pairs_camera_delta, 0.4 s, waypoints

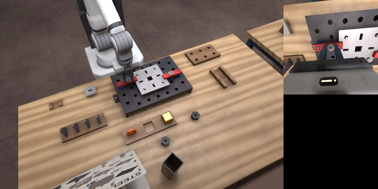R -66 -77 835, 5 55 83, 92 -35 18, 25. Base. Camera 1522, -5 -55 -83

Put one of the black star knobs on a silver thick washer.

position x=+0 y=+0 z=+0 grip=+12 | base forward=+0 left=+0 turn_left=+0.0
